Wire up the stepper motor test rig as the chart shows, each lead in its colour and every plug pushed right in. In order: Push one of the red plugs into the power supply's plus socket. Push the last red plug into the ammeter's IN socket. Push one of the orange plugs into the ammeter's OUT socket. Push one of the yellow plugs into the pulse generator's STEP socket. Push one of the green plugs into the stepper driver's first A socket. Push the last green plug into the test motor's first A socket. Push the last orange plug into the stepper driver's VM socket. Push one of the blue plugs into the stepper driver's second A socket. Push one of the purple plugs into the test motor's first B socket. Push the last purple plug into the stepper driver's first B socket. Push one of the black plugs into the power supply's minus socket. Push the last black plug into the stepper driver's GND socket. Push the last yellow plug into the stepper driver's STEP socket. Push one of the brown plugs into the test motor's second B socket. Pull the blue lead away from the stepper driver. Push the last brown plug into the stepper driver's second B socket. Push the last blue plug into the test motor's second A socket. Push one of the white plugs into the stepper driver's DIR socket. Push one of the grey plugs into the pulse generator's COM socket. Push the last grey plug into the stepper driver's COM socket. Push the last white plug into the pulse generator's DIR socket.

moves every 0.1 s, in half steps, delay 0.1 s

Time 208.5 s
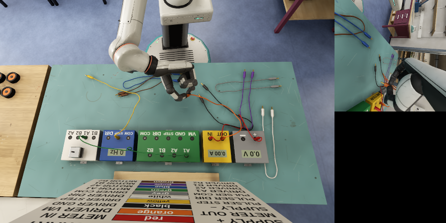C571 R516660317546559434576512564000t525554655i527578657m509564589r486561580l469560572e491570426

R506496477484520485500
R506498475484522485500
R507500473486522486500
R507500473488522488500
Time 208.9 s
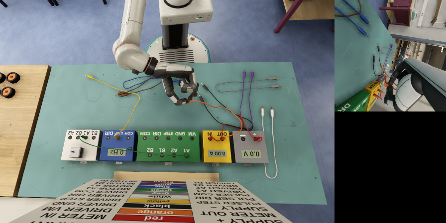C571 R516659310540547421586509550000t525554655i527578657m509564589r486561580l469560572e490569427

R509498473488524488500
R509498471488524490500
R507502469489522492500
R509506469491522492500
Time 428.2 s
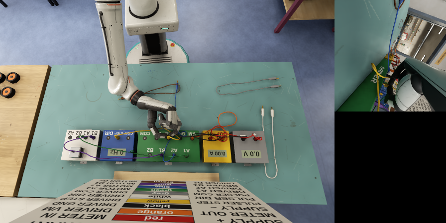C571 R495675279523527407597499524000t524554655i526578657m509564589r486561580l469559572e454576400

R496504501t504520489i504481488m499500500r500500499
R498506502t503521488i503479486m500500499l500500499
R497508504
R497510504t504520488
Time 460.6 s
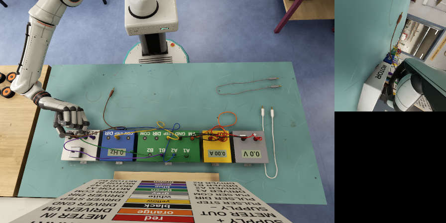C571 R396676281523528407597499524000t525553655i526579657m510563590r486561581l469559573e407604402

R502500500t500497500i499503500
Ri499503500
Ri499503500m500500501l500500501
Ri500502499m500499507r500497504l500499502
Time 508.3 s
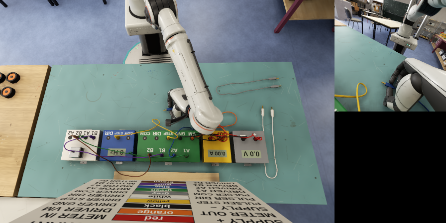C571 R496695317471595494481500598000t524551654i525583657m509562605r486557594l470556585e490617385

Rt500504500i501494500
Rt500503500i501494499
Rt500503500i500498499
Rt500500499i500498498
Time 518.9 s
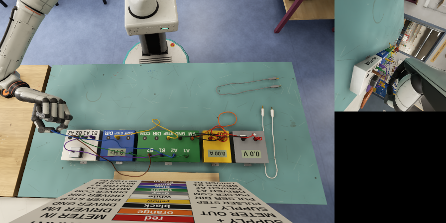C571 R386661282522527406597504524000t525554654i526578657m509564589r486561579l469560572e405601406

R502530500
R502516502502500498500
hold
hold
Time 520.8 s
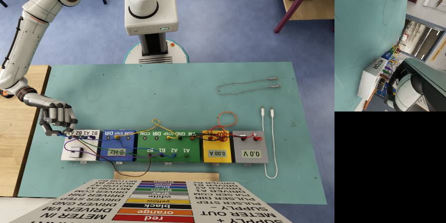C571 R387669281523528407597502524000t525554654i526578657m509564589r486561579l469560572e404606404

R502512498498500500500
R504510499
R502506500
R502502502
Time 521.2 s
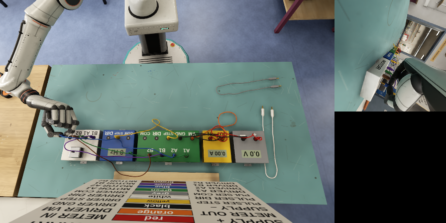C571 R387671280523527406597502524000t525554654i526578657m509564589r486561579l469560572e404608403

R502502502
R502502502
R502502502
R504502503
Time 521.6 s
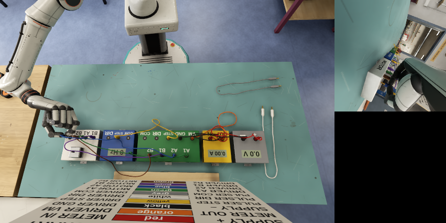C571 R387672280523527406597502524000t525554654i526578657m509564589r486561579l469560572e404608403

R504504503
R502504502
R500504502
R500504502
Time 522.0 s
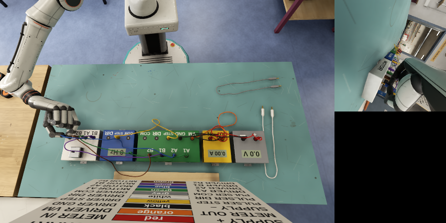C571 R387673281523527406597502524000t524554654i526578657m509564589r486561579l469560572e403609403

R502506502t501507496i501495498
Rt502508495i501493497
Rt502509495i501492496
R500498502t502510495i502491496
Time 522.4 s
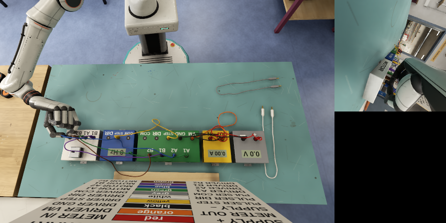C571 R387674281523527407597502524000t524554654i526578657m509564589r486561579l469560572e403609403

Rt502511494i502490495
Rt502514493i502488494
R502498502t503520488i504482489m500500501r499500500
R503500505t503521488i504481489
R503502505t503522487i504480488
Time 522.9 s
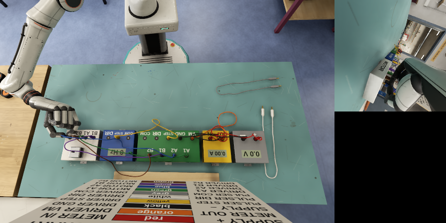C571 R387674281523527406597502524000t524554654i526578657m509564589r486561579l469560572e403609403

R501506504
R501510504m500500499
R501510504
R501508504
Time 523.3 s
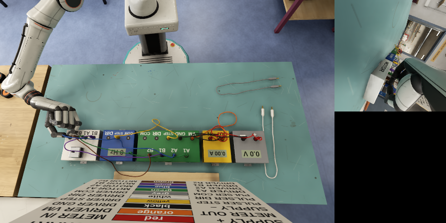C571 R388676281523527406597502524000t524555654i527579658m509564589r485561580l469560572e403610403

R502510502
R502512502
R502512502
hold
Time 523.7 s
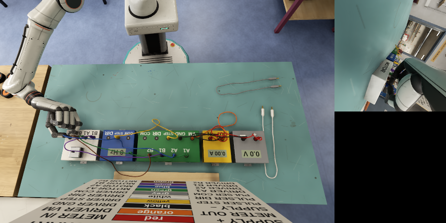C571 R388677281523527406597502524000t523555654i527579657m509564589r485561580l469560572e403611402

R502508502
hold
hold
Rt505521488
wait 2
R502504502t505517490i503483490r500500499
R503502505t504513492i502487493
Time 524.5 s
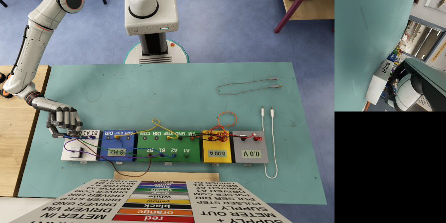C571 R388677281523527406597502524000t523555654i527579657m509564589r485561580l469560572e403611402

R504498503t504510494i502490495
R504496503t504508495i502492496
R504494503t503507496i501494497
R502492502t503506496i501495498
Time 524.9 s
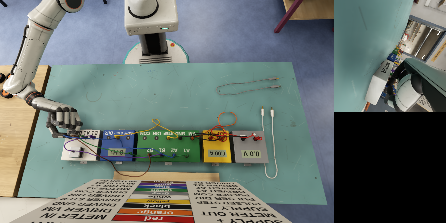C571 R388677281523527406597502524000t524554655i526578657m509564589r485561579l469560572e403610402

R501490504t502505497i500496498
R503488505t501504498i500497499m500500501r500500501l501499501
Rm500500502r500499502l501499502
Rm500500503
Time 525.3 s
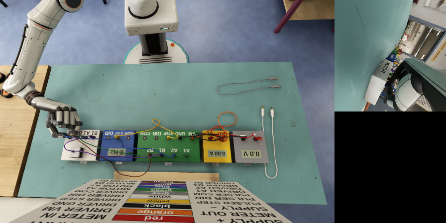C571 R388676281523527406597502524000t526553655i526578657m509564589r486561580l469559573e403609403

R502496502
Rr500500501
Rt499503498i500498499
Rt500501500i500499500
R502498500t500499500i500501500r500500499
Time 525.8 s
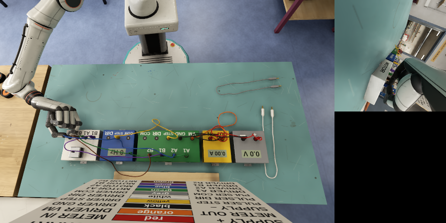C571 R388676281523527406597502524000t526553655i526578657m509564592r486560582l469559574e403609403

Rt500498500
Rt500498500i500502500
R502498502t500497500i499503500m500500499
Rt500497500i499504500
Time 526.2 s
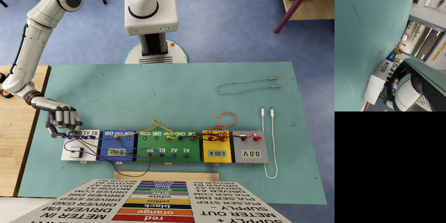C571 R388676281523527406597502524000t526551655i526580657m509564592r486560581l469559574e403609403

Rt500499500i500504500m500500503r500499503l500499502
Rt499500500m500501506l500500504
Ri500501499m500498511r500498508l500499505
Rm500498510l500499505
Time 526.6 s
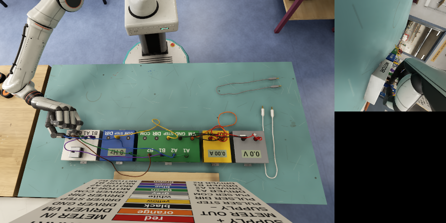C571 R388676281523527406597502524003t525549655i526584657m509563598r486558586l469558578e403609403

R502496502m500498506r500499507l500499503
R502492502i500499500m499500503r500500503l501500502
R502490502r500500503l501500502
R502490502l501500502
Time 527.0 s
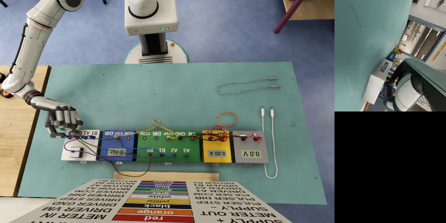C571 R388675281523527406597502524002t525549655i526584657m509561604r486557592l469557582e404609403

R502490502
R502490502l500499502
hold
hold
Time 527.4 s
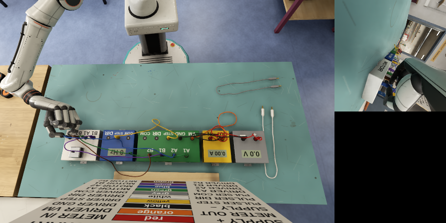C571 R388674281523527406597502524002t525549655i526584657m509561604r486557593l470555585e404608403

Rl501499501
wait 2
R499496508
R498494514
R496494522
R495492530
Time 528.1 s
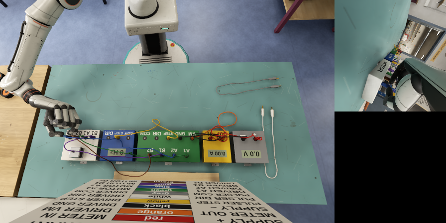C571 R387673283523527406597502524002t525549655i526584657m509561604r486557593l470555585e403606404

R492486535
R494476537500500500500t499498500i499502500
R495470542504502499500
R498464546507506495500i500501500m500500501
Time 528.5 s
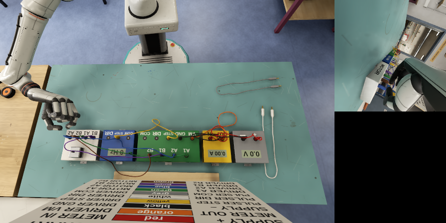C571 R385670290522527406597502523004t525549655i525585657m509561605r486557593l470555585e403598409

R509454552512506492500m500500501
R519448556515506492500
R528446551517506493500
R537448547520504491500
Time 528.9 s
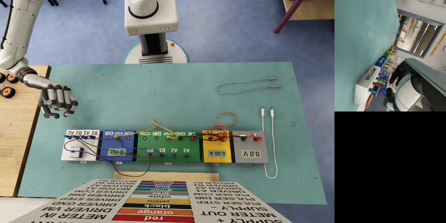C571 R387661302518535408598495517005t524547655i526585657m509561605r486557593l470555585e409582417

R548450543520504491500
R556452540520502491500
R559450536520502491500
R559452532522500491500
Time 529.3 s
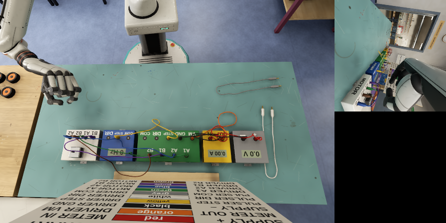C571 R398651311517547413598486512005t524547655i526585657m509561605r486557593l470555585e419568425

R564454527521500493500
R569458522519500493500
R570460520519498493500
R570462518519498495500
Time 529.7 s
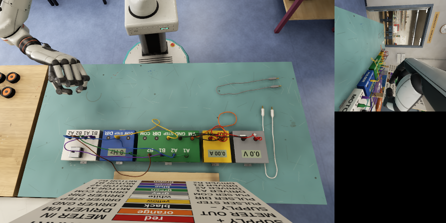C571 R412642317518559421598480507005t524547655i526585657m509561605r486557593l470555585e430560432

R572466518517498497500
R576472519515496496500
R574476517513496496500
R569482512511496496500
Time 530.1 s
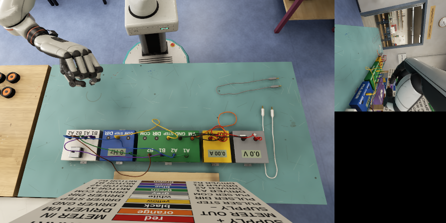C571 R428636321520568430597477505005t524547655i526585657m509561605r486557593l470555585e439554438

R559486512509494495500
R549490512507494497500
R537492510504494499500
R525494508
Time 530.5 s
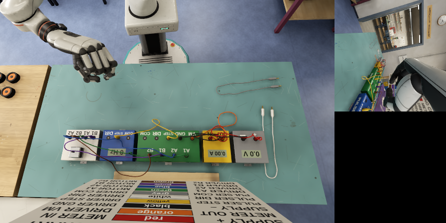C571 R441634324524572435597475507005t524547655i526585657m509561606r486557593l470555585e444552441

R512496504
hold
hold
hold
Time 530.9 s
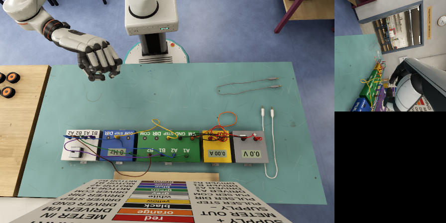C571 R443633324524572435596475508005t524547655i526585657m509561606r486557593l470555585e444552441

hold
hold
R500500502
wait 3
B501504500
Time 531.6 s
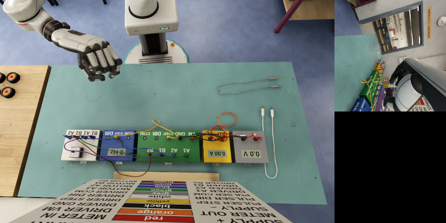C571 R443633324525572435596474508005t524547655i526585657m509561606r486557593l470555585e444552441

B504514500
B509528500
B513541501
B515550501
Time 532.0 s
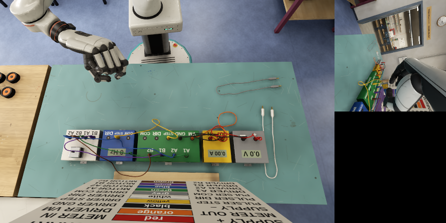C571 R454633322525572435596474508005t524547655i526585657m509561606r486557593l470555585e456552438

B516553501
B516551501
B514546501
B511537500
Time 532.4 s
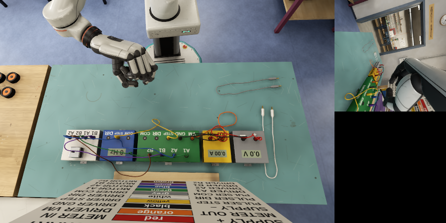C571 R478634316525572436596474508005t524547655i526585657m509561606r486557593l470555585e479552433

B507524500
B503510500
hold
hold
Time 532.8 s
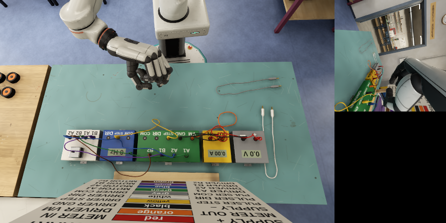C571 R484633315524572435596475508005t524547655i526585657m509561606r486557593l470555585e485552432

R514498502502498500500 B500501500
R532498503504496501500
R548496502508494499500
R557496501511494498500
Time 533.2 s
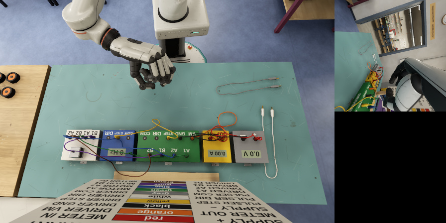C571 R491633316526575439596474510005t524547655i526585657m509561606r486557593l470555585e487552432

R568500503514494498500
R576502505516492499500
R579504499518492499500
R582508496520492499500
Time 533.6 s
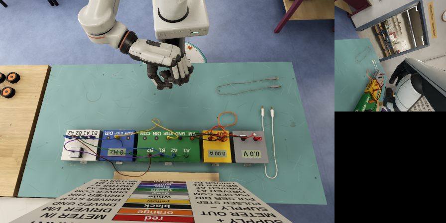C571 R507635316529582450595473512005t524547655i526585657m509561606r486557593l470555585e491552430

R582508498520494501500
R583508502522496502500
R581510499522496502500
R580514495524498502500
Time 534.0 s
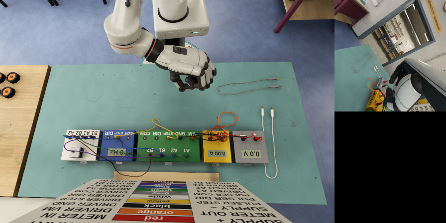C571 R526638316529590467596473510005t524547655i526585657m509561606r486557593l470555585e494553425

R576518493524500504500
R575520490522500504500
R576520493522502504500
R578522493521502506500
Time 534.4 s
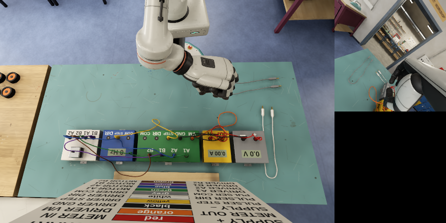C571 R543643315525596484597475505005t524547655i526585657m509561606r486557593l470555585e499557417

R582526494519504507500
R582530496519506507500
R582530496519506507500
R582530494517506507500
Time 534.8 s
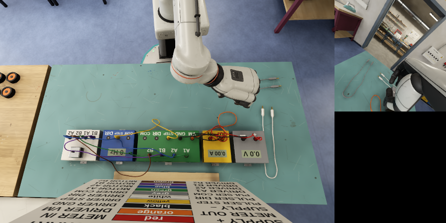C571 R561650315518598500598482498005t524547655i526585657m509561606r486557593l470555585e506562408

R580534493515508507500
R578536493515508507500
R574538492515508507500
R572540492513508506500
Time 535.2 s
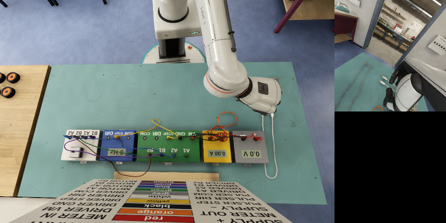C571 R578658314512598513599489491005t524547655i526585657m509561606r486557593l470555585e514569400

R568548491511508506500
R564554493509506506500
R558560494509506506500
R552562493507506505500
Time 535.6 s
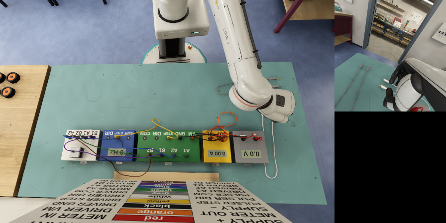C571 R593670312507597522599496485005t524547655i526585657m509561606r486557593l470555585e523580392

R542564493505504505500
R531562495504502503500
R521558497502500500500
R513550496502498498500
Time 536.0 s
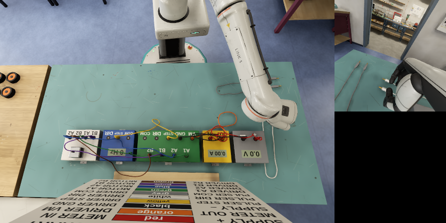C571 R601684311504596527599501484005t524547655i526585657m509561606r486557593l470555585e529590386

R502538498502500498500
R496528499502500500500
R496512499
hold
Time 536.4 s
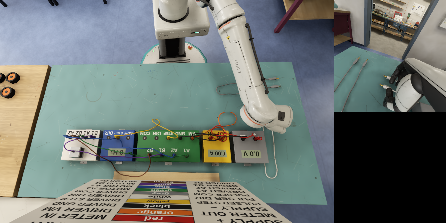C571 R602691311503596529599501485005t524547655i526585657m509561606r486557593l470555585e530596383

hold
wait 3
R496496501
hold
hold
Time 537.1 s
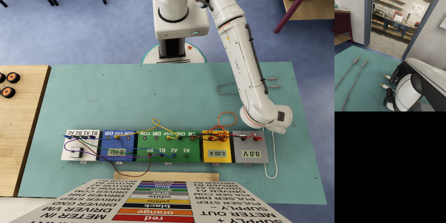C571 R601691311503596529599501485005t524547655i526585657m509561606r486557593l470555585e530595383

R498498502
hold
R497498504
R501502508
R502506512
R503508509
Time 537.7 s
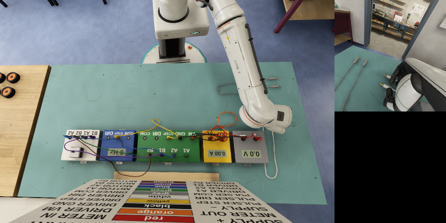C571 R602692312503596529599501485005t524547655i526585657m509561606r486557593l470555585e530595384

R500506502
R498504500
R494502501
R489500502
